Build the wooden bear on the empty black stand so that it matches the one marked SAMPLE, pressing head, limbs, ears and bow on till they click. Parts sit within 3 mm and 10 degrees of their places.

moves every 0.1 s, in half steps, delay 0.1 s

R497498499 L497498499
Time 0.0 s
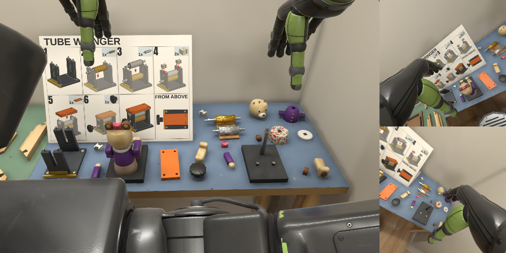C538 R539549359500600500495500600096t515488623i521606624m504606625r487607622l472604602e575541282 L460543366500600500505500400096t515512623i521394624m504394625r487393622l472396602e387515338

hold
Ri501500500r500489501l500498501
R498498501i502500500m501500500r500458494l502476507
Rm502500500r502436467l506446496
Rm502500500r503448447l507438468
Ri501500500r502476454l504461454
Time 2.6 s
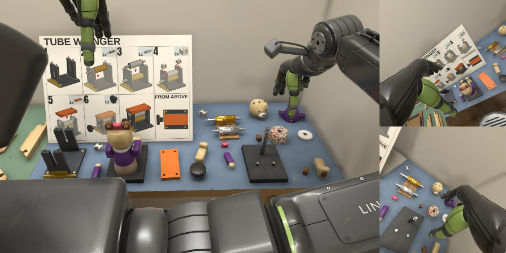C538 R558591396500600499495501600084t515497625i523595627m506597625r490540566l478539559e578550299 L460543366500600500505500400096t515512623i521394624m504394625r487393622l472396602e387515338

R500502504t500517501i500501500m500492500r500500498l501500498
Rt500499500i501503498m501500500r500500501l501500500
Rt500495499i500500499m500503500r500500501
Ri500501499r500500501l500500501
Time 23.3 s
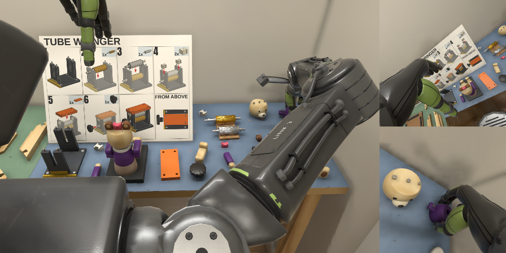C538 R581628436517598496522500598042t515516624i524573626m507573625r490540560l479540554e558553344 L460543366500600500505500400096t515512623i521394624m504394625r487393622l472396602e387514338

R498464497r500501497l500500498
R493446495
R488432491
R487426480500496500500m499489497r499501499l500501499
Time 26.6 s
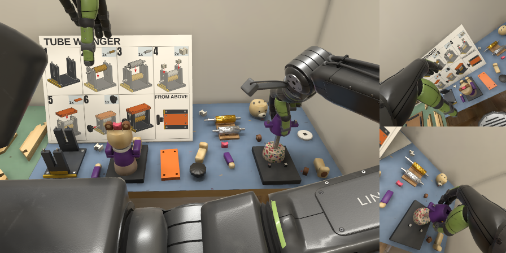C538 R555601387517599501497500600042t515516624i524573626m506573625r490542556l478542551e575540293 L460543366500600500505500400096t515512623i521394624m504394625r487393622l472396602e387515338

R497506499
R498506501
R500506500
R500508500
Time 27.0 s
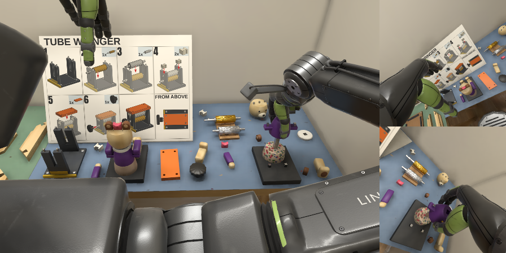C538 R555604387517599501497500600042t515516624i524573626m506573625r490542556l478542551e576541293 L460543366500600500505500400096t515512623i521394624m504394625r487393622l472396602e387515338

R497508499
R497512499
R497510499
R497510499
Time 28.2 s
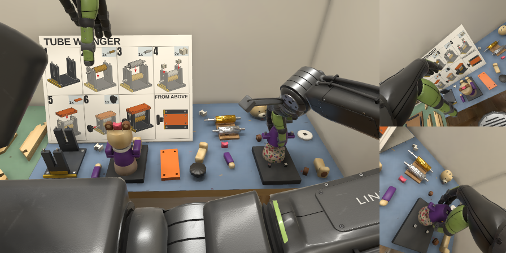C538 R555611388517599501497500600042t515516624i524573626m506573625r490542556l478542551e577544295 L460543366500600500505500400096t515512623i521394624m504394625r487393622l472396602e387515338

R497508499
R497508499
R497508499
R496508497
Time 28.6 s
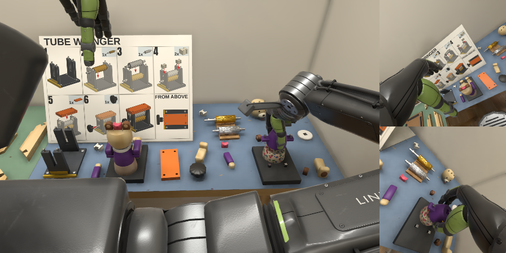C538 R555613388517599501497500600042t515516624i524573626m506573625r490542556l478542551e577546295 L461543366500600500505500400096t515512623i521394624m504394625r487393622l472396602e387515338

R496510497
R496508497
R498506497
R499504498
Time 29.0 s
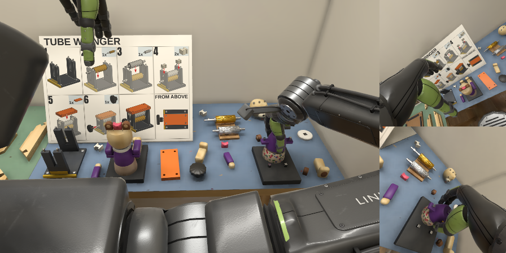C538 R555616388517599501497500600042t514516624i524573626m506573625r490542556l478542551e578547296 L461543366500600500505500400096t515512623i521394624m504394625r487393622l472396602e387515338

R499504498
R499502498
R497502499
R497502499
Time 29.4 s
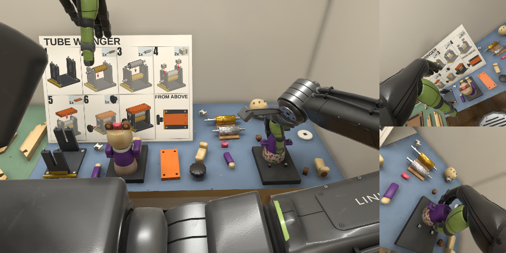C538 R555617388517599501497500600042t515516624i524573626m506573625r490542556l478542551e578548296 L460543366500600500505500400096t515512623i521394624m504394625r487393622l472396602e387515338

R496504497
R497498499
hold
R499498498t504522496i498489498r500501500
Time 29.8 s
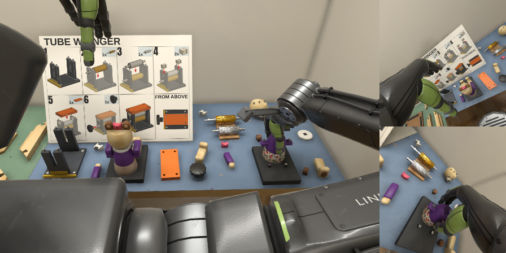C538 R555617388517599501497500600042t514516624i524573626m506573625r490542556l478542551e578548296 L460543366500600500505500400096t515512623i521394624m504394625r487393622l472396602e387515338

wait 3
Rt501511499i499494499m500494499
Rt499500500i501500500m500499500
Rt500498500i500502500m500502500
Rt500496500i500504500m500504500
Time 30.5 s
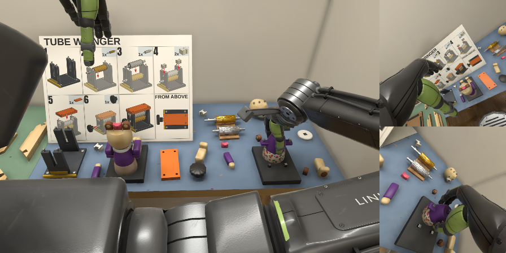C538 R555617388517599501497500600044t515515625i524574626m506574626r490543556l478542551e578548296 L460543366500600500505500400096t515512623i521394624m504394625r487393622l472396602e387515338

Rt500491500i499511500m500511500r500499502l500499501
R497498499t500493500i500511500m500511500r500500504l501497503
Rt500497500i500507500m500507500r500499504l500499504
Ri500501500r500497505l500499503
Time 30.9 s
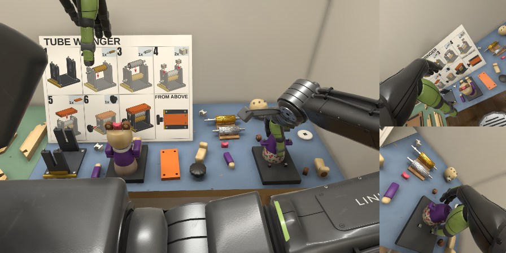C538 R555617387517599501497500600062t515508625i524585626m506585626r490542559l478540553e578548296 L460543366500600500505500400096t515512623i521394624m504394625r487393622l472396602e387515338

Rt500502500m500499500r500497504l500501504
Rr500498504l501499505
hold
Rr500500502
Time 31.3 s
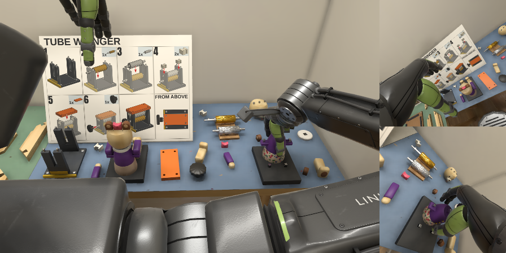C538 R555617387517599501497500600061t515509625i523585626m506585626r490539564l479539558e578548296 L460543366500600500505500400096t515512623i521394624m504394625r487393622l472396602e387515338

Rr500501501
R497490499r500501501
R497474499
R498454501
R501436502
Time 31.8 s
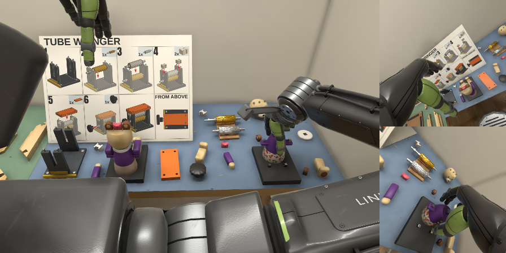C538 R555615387517599501497500600060t515509625i523585626m506585626r490540566l479539559e578547295 L461543366500600500505500400096t515512623i521394624m504394625r487393622l472396602e387515338

R506432506
R513440516500498500500
R528464526
R544490537501498502500
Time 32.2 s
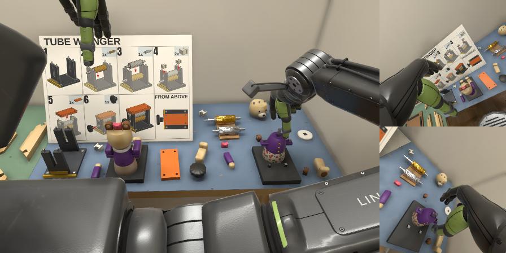C538 R557601389517599501496500600060t515509625i523585626m506585626r490540566l479539559e576542294 L460543366500600500505500400096t515512623i521394624m504394625r487393622l472396602e387515338

R558508546
R568518549503498501500
R568522549503496501500
R563524547503496501500
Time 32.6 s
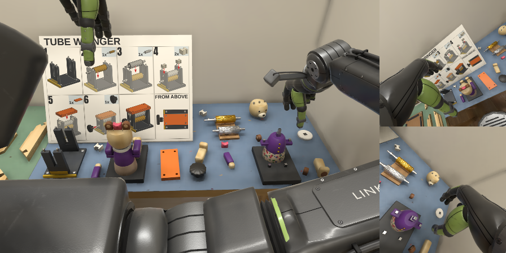C538 R569602399516599502495499600060t515509625i523585626m506585626r490540566l479539559e577546300 L461543366500600500505500400096t515512623i521394624m504394625r487393622l472396602e387515338

R554528543503498501500
R543532536
R532540528503500501500
R522552522
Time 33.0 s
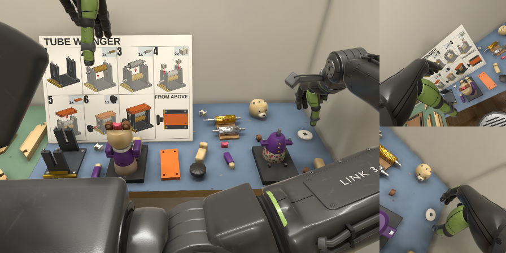C538 R581609408515599502493499600060t515509625i523585626m506585626r490540566l479539559e576549309 L460543366500600500505500400096t515512623i521394624m504394625r487393622l472396602e386515338

R513552516
R508538510
R503520505
R500508500502500499500
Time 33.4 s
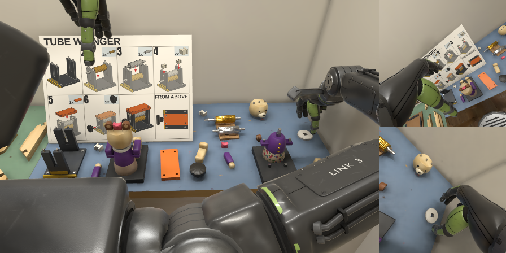C538 R585620412514599503493498600060t515509625i523585626m506585626r490540566l479539559e575552315 L461543366500600500505500400096t515512623i521394624m504394625r487393622l472396602e386515338

hold
hold
hold
R499498498t500502500i500501500m500498500
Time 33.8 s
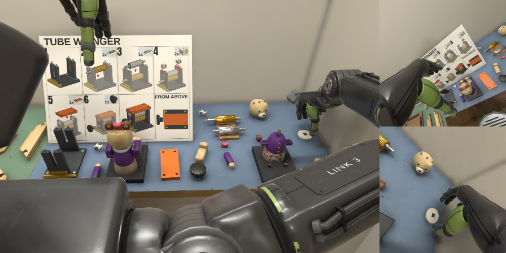C538 R585621413514599504493497600060t515509625i523585626m506585626r490540566l479539559e575552315 L460543366500600500505500400096t515512623i521394624m504394625r487393622l472396602e386515338

R499504498t501509500i500497500m500495499r500500499l500500499
R501508497t500503500i500500499m500498500r499500500l500501500
R501508497t500510499i500495499m500495499r500500498l500500498
R501508497t500496500i500500499m500502500r500500501l500500501
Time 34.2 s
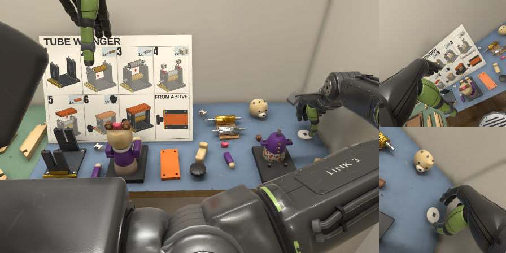C538 R586623413514599504493497600053t515515625i523583625m506581625r490540565l479539559e575553315 L460543366500600500505500400096t515512623i521394624m504394625r487393622l472396602e386515338

R501508497t500495500
R499508498i500502500
R498508497
R498508497
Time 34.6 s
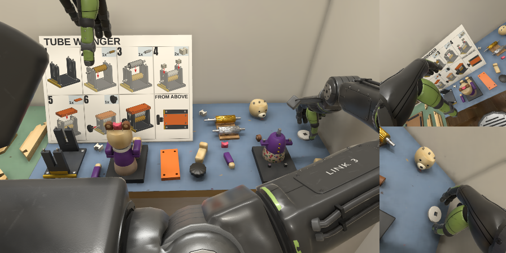C538 R586625413514599504493497600057t515511625i523583625m506583625r490540566l479539560e575554316 L460543366500600500505500400096t515512623i521394624m504394625r487393622l472396602e386515338

R499506498
R497504499
R497504499
R496504497
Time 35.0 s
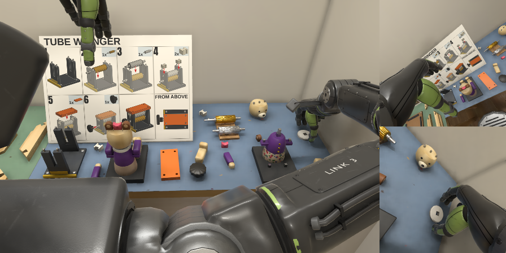C538 R586627413514599504493497600058t515510625i523583625m506583625r490540566l479539560e575554316 L460543366500600500505500400096t515512623i521394624m504394625r487393622l472396602e386515338

R499502498
R499500498
R497500499
R497500499
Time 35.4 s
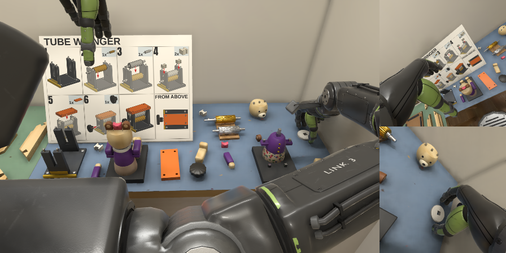C538 R586628413514599504493497600058t515510625i523583625m506583625r490540566l479539560e575555317 L460543366500600500505500400096t515512623i521394624m504394625r487393622l472396602e386515338

R497500499
R498500497
R498500497
R498500497
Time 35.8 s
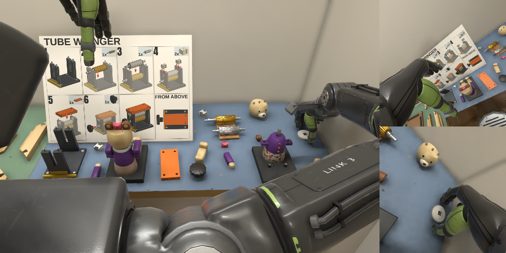C538 R586629413514599504493497600058t515510625i523583625m506583625r490540566l479539560e575555317 L460543366500600500505500400096t515512623i521394624m504394625r487393622l472396602e386515338

R497500499
hold
hold
hold
R499500498497500499500t501504500i500498501m500499500
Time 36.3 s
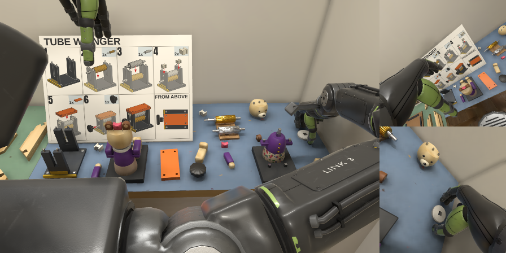C538 R586629413514599504493497600059t515510624i523583625m506583625r490540566l479539560e575555317 L460543366500600500505500400096t515512623i521394624m504394625r487393622l472396602e387515338

R499502498496500500500t501509499i500496500m500496499r500500498l500500498
Rt501512499i500494500m500495499r500500497l501500497
Rt500512499i500493500m500494499
Rt500509499i500492500m500494500r500500497l501501497
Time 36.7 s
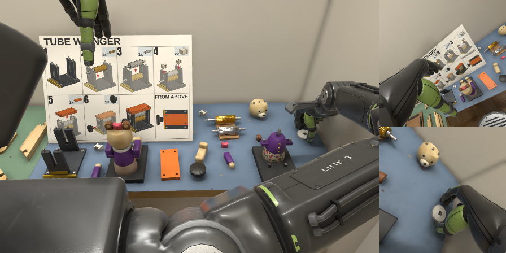C538 R586629413514599502493499600046t516519624i523581625m506579624r490540564l479539558e575555318 L460543366500600500505500400096t515512623i521394624m504394625r487393622l472396602e387515338

Rt500507499i500492500m500495500r500500497
Ri500492499m500495500l500500498
Rt500501500i500494499m500497500r500500497l500500498
Rt500502500r500501498
Rt500503500i500496500l500501499
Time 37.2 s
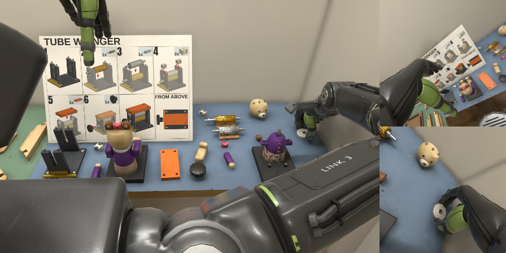C538 R586629413514599502493499600036t515524623i524576625m506574625r490540560l479540555e575555318 L460543366500600500505500400096t515512623i521394624m504394625r487393622l472396602e387515338

R500500496t501504500r499502500
Rm500498500
R499500494
Rt500505500i499495500m500497500
R498498497
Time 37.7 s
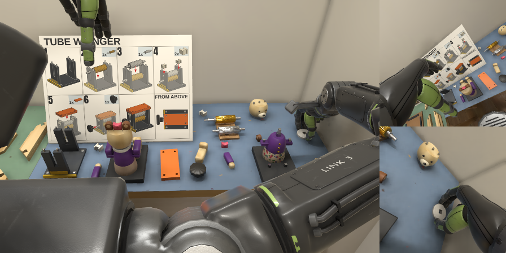C538 R586629413514599502493499600036t515524624i524575625m506574625r490542560l478541554e575555318 L460543366500600500505500400096t515512623i521394624m504394625r487393622l472396602e387515338

hold
R499496498
R499492498t501505498
R499488498t501507498i500494499m500496499
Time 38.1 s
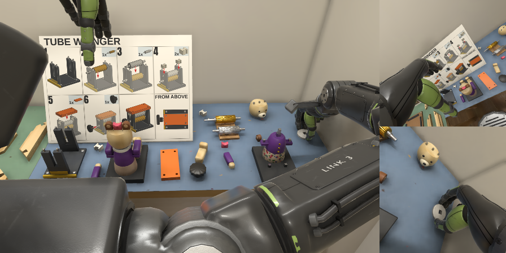C538 R586629413514599501493500600034t515524624i524574626m506573625r490542560l478541554e575555318 L460543366500600500505500400096t515512623i521394624m504394625r487393622l472396602e387515338

R497484499m500495499
R497480499t500502500i500496499r500500499
R497476499t500502500i500497500m500497500r500500498l500500499
R498474497t499498501i500497500m501498501r500498507l500498506
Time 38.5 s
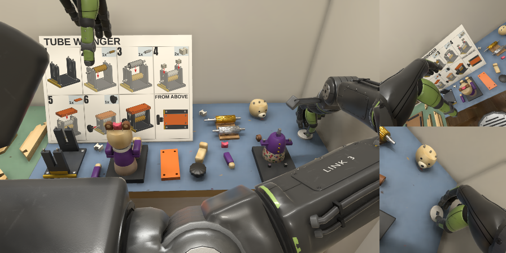C538 R586626413514599501493499600023t516530623i523568625m506568624r490542559l478541554e575554317 L460543366500600500505500400096t515512623i521394624m504394625r487393622l472396602e387515338

R498482497t499500501m501497501
Ri500496501m500497501
Rt500502501m500496500
Rt500503500i500496500m500495500
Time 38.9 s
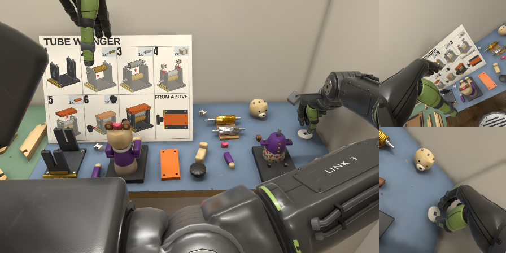C538 R586623413514599502493499600020t515530624i524565626m506565625r490540566l478539560e575553317 L460543366500600500505500400096t515512623i521394624m504394625r487393622l472396602e386515338

Rt500503500i500493499m500495500l501500500
Rt500504500m500495500
Ri500495500m500495500
Rt500503500i500496500m500495500
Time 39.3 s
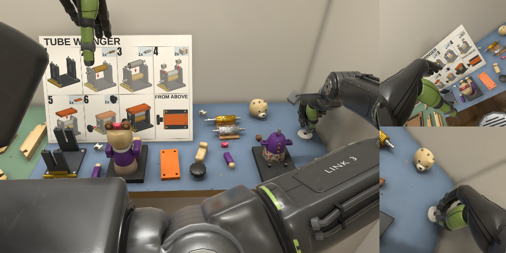C538 R586623413514599502493499600010t515533624i524558625m506559625r490540566l479539560e575553317 L460543366500600500505500400096t515512623i521394624m504394625r487393622l472396602e386515338

Rt500504500i500496500m500495500
Rt500504500i500495500m500495500
Rt500504500i500496500m500496500
Rt500500501i501501501m500496499
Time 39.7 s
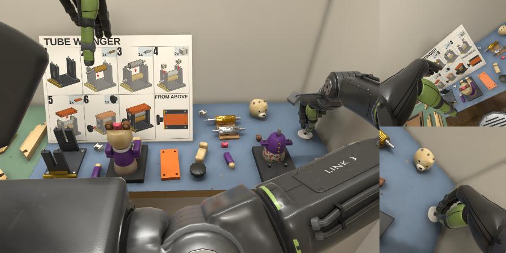C538 R586623413514599502493499600000t515538624i524553625m506553625r490540566l479539560e575553317 L460543366500600500505500400096t515512623i521394624m504394625r487393622l472396602e386515338

Rt499488503i501516504m499491491
Rt499470503i499534504m498487473
Rt500463500i492546498m499491459
Rt501465497i493533496m501500461
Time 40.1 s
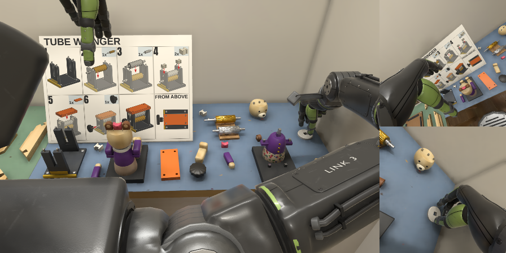C538 R586623413514599502493499600022t514520628i524575630m504539607r490540566l479539560e575553317 L460543366500600500505500400096t515512623i521394624m504394625r487393622l472396602e386515338

Rt501474496i495520496m502504478
Ri496511496m501503493
Rm500502497
hold
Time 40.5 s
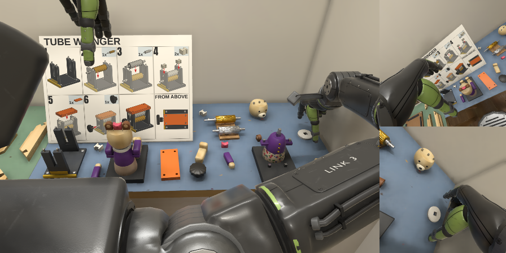C538 R586623413514599502493499600067t516489623i517601625m506542577r490540566l479539560e575553317 L460543366500600500505500400096t515512623i521394624m504394625r487393622l472396602e386515338

hold
Rt500506501i500498500
R498498497t500516500i500489500
R498500497t500517497
Rt499514493
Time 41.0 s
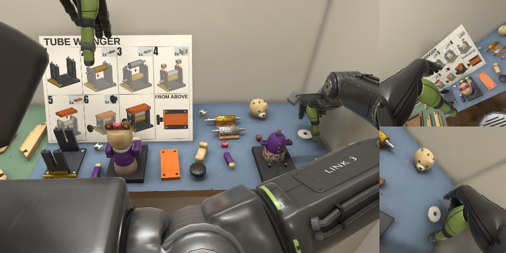C538 R586623413514599502493499600061t516494624i515597626m506543575r490540566l479539560e575553317 L460543366500600500505500400096t515512623i521394624m504394625r487393622l472396602e386515338

R499500498t499508492i500493489
R497500499i500492488
R496500497t500505491i500496492
Ri500497493
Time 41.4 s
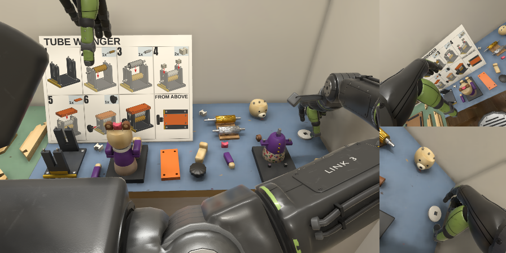C538 R586624413514599501493500600039t515510616i515583618m506543575r490540566l479539560e575553317 L460543366500600500505500400096t515512623i521394624m504394625r487393622l472396602e386515338

R499498498t500505497i500497500m500500499r500500499l500500499
R499498498t500500499i500498496r500501500l500501500
R499498498
Rt500499499
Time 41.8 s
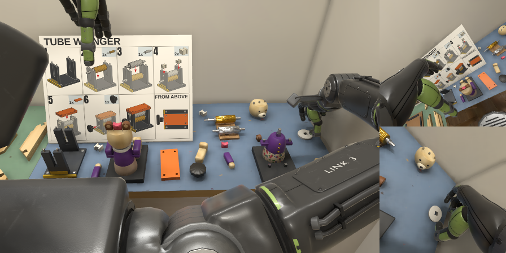C538 R586625413514599501493499600032t515514610i515580613m506543574r490540566l479539559e575553317 L460543366500600500505500400096t515512623i521394624m504394625r487393622l472396602e386515338

R499500498
Rl500499500
Rr500499500
R496498497
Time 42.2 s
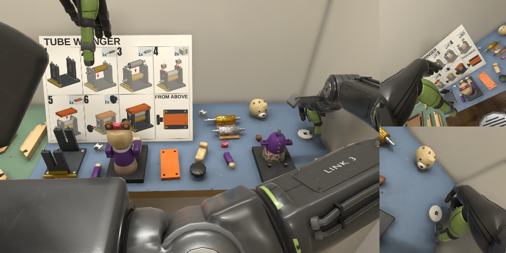C538 R586625413514599502493499600034t515513610i515580611m506543574r490541566l478539560e575554317 L460543366500600500505500400096t515512623i521394624m504394625r487393622l472396602e386515338

R496500497
hold
R499498498
R499498498
hold
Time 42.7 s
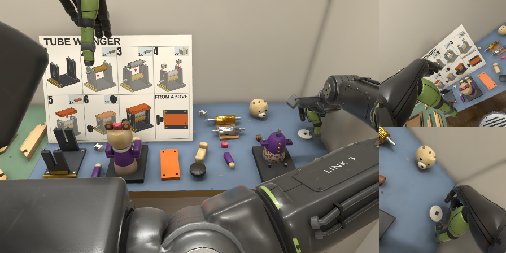C538 R586626413514599502493499600034t515513610i515580611m506543574r490540566l478539560e575554317 L460543366500600500505500400096t515512623i521394624m504394625r487393622l472396602e386515338

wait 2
R497500499
R498504501
R499506503
R500506504
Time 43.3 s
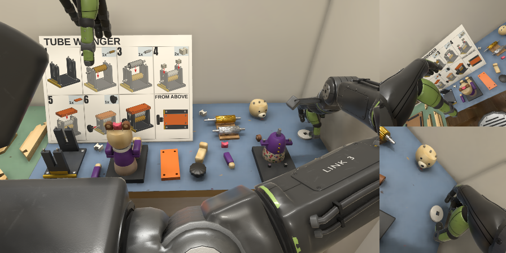C538 R586627413514599501493500600034t515513610i515580611m506543574r490540566l478539560e575554318 L460543366500600500505500400096t515512623i521394624m504394625r487393622l472396602e386515338

R499508503
R499508498
R499508498
R497508499
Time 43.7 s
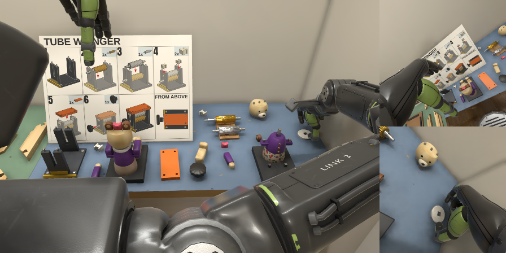C538 R586629414514599501493500600034t515513610i515580611m506543574r490540566l478539560e574555319 L460543366500600500505500400096t515512623i521394624m504394625r487393622l472396602e386515338

R497506499
R498506497
R498504497
R498504497
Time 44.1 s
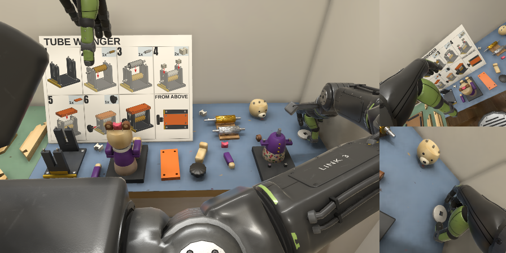C538 R586631414514599501493500600034t515513610i515580611m506543574r490540566l478539560e574555320 L460543366500600500505500400096t515512623i521394624m504394625r487393622l472396602e386515338

R497502499
R497502499
R497500499
R499500498
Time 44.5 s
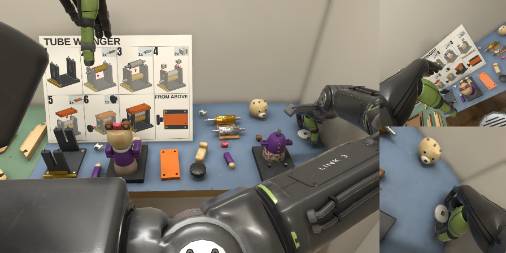C538 R586633414514599502493499600034t515513610i515580611m506543574r490540566l478539560e574556320 L460543366500600500505500400096t515512623i521394624m504394625r487393622l472396602e386515338

R499500498
R496500497
R496500497
R496500497
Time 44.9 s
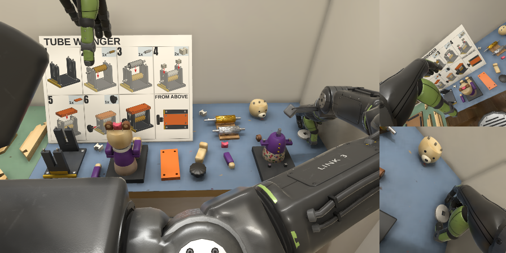C538 R586633414514599502493499600034t515513610i515580610m506543574r490540566l478539560e574556320 L460543366500600500505500400096t515512623i521394624m504394625r487393622l472396602e386515338

R498502497
hold
R499496498
hold
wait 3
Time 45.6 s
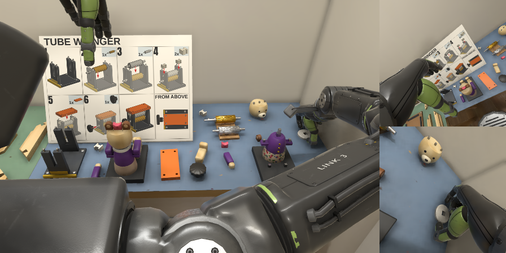C538 R586633414514599502493499600033t515513609i515580610m506543574r490540566l478539560e574556320 L460543366500600500505500400096t515512623i521394624m504394625r487393622l472396602e387515338

hold
R496498497t501504497i501495497
hold
Rt501505498
Rt501505499i501495500
Rt501505499i501495500
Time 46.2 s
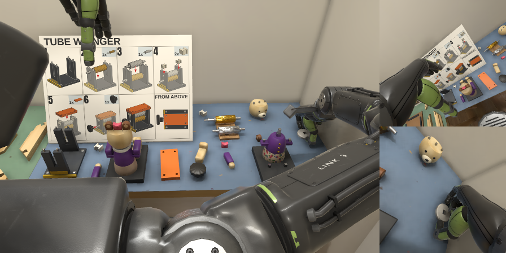C538 R586634414514599501493499600027t516518607i516575607m506543574r490540566l478539560e574556320 L460543366500600500505500400096t515512623i521394624m504394625r487393622l472396602e387515338

Ri501495500
Rt500500499i500499499
R498498497t499502499i500497498m500500498r500500497l501501498
R498500497t499503499m500500497
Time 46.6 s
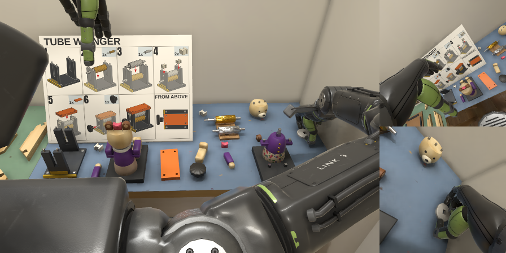C538 R586633414514599502493499600024t517519606i517573608m506543574r490540566l478539560e574556320 L460543366500600500505500400096t515512623i521394624m504394625r487393622l472396602e386515338

R499500498i501496499m500500497r500500497l501501497
R499500498t500503500m500500497r500500497l501500497
Rm500500497r500500497
Ri500496499m500500497r500500497l500500498
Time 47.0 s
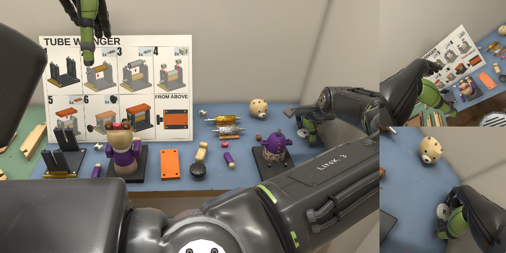C538 R586633414514599502493499600024t516520606i517573607m506543570r490540562l479540556e574556320 L460543366500600500505500400096t515512623i521394624m504394625r487393622l472396602e387515338

Rm500500497r500500497l500500498
hold
Rm501500497r500501498l500501498
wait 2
R499498498m500501499r500501499l500501499
R498494497
